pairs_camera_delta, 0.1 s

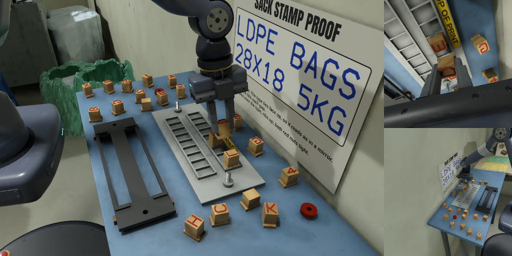R 67 -7 646, 15 87 47, 95 -26 17, 25. Camera 460, -1 -81 -59

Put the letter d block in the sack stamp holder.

position x=+5 y=+13 z=-15 rotation rx=-1.0 ry=-3.7 rz=-3.7 grip=-12
